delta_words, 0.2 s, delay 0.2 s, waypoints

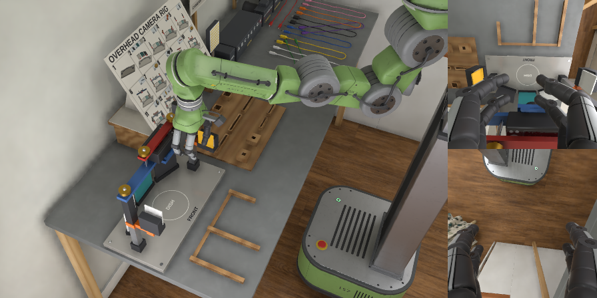R 677 1063 1387, 0 100 0, -96 0 26, 126, tips 18 -74 147, 18 74 147, -18 74 147, -18 -74 147. L -76 852 796, 0 100 1, -43 1 -90, 40, tips 18 28 147, 18 -28 147, -18 -27 147, -18 28 147. Base. Camera 1133, 0 73 68, 100 0 0

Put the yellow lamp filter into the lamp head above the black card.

R away 1 tipaway 0m500500500r500500500 L left 18 up 12 near 23 tipaway 0 open 1t500500500i500500500m500500500r500500500 B500500500
